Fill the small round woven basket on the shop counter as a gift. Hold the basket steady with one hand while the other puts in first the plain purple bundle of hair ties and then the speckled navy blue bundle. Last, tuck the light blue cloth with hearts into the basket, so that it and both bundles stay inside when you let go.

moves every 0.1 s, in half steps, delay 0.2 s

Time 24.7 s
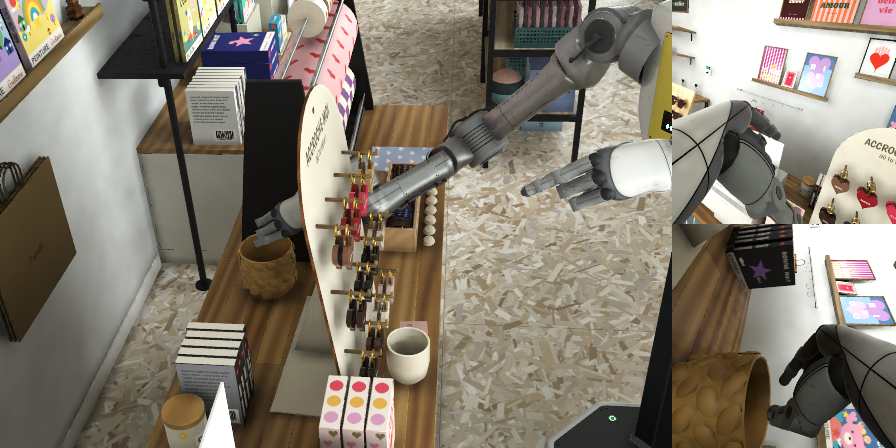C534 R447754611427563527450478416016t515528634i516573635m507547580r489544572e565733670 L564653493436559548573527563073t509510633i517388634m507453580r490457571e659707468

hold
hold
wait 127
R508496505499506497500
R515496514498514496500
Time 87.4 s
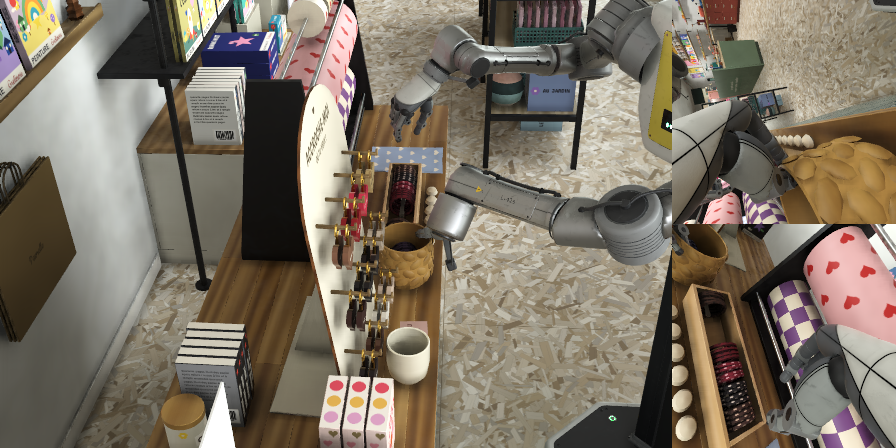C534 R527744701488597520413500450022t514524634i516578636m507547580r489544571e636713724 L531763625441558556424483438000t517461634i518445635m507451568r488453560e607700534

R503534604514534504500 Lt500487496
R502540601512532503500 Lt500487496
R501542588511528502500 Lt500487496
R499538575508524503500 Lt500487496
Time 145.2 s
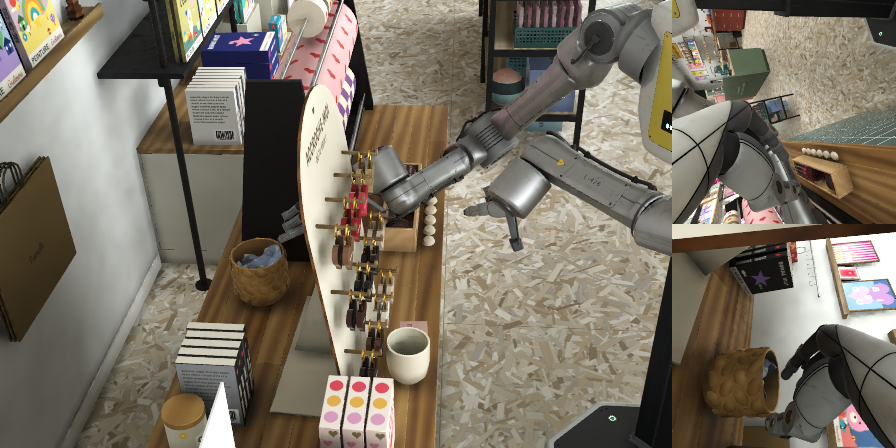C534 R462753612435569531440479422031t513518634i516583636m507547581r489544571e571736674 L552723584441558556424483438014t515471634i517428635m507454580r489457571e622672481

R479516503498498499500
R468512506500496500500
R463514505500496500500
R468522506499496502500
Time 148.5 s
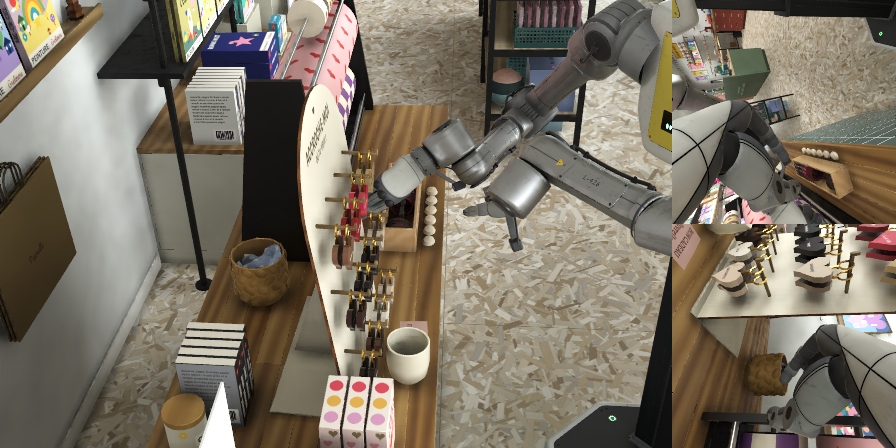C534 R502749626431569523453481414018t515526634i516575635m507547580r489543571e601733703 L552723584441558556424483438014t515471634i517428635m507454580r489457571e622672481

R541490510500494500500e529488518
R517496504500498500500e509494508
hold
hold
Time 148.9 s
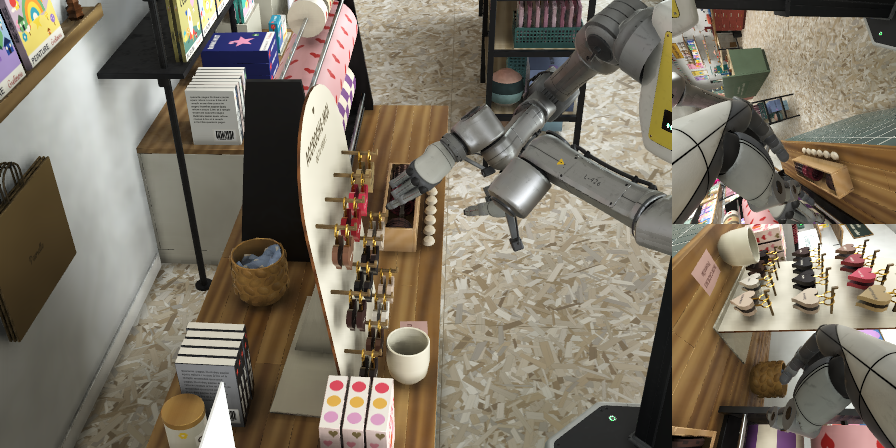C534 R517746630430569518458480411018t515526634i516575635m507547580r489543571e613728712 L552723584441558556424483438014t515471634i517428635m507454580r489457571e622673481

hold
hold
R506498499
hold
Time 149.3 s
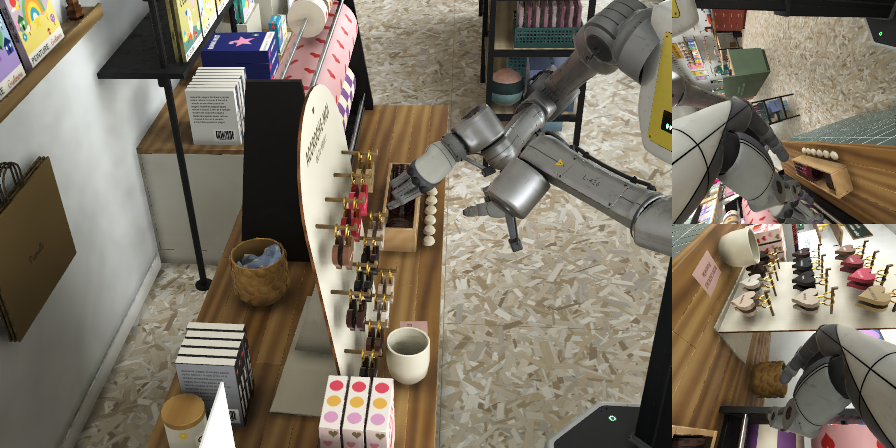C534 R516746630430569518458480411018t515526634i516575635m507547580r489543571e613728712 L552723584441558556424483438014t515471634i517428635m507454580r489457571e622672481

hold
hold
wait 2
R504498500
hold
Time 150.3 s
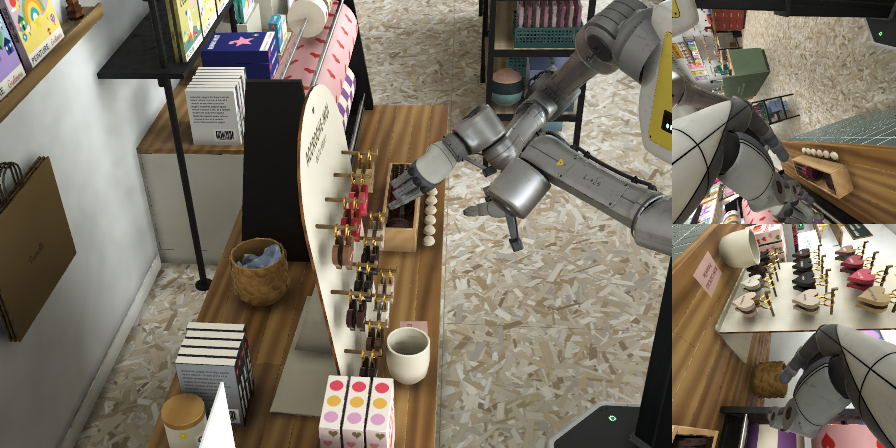C534 R517746630430569518458480411018t515526634i516575635m507547580r489543571e613728712 L552723584441558556424483438014t515471634i517428635m507454580r489457571e622672481

hold
hold
hold
hold
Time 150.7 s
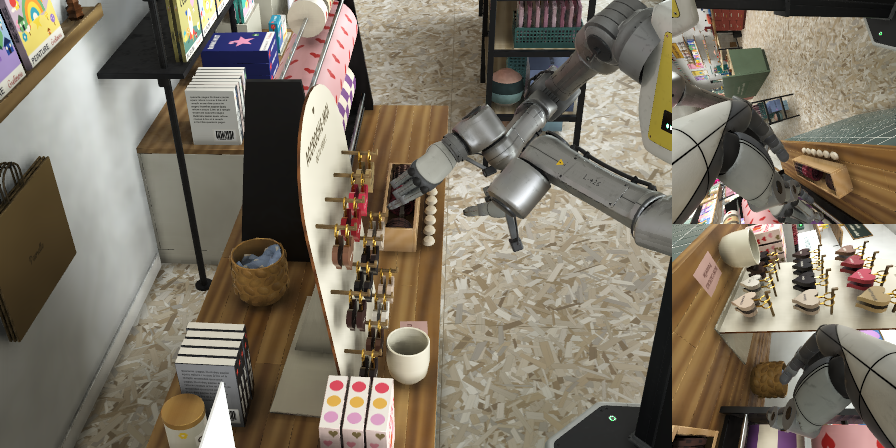C534 R517746630430569518458480411018t515526634i516575635m507547580r489543571e613728712 L552723584441558556424483438014t515471634i517428635m507454580r489457571e622672481

hold
hold
hold
hold
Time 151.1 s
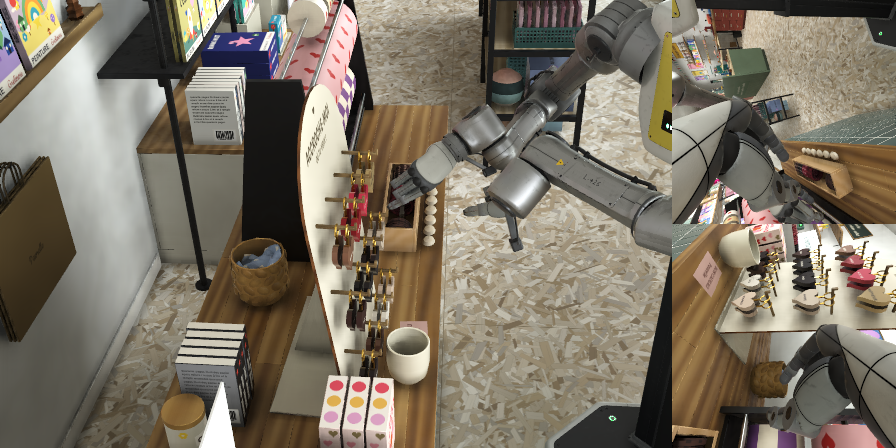C534 R517746630430569518458480411018t515526634i516575635m507547580r489543571e613728712 L552723584441558556424483438014t515471634i517428635m507454580r489457571e622672481

done
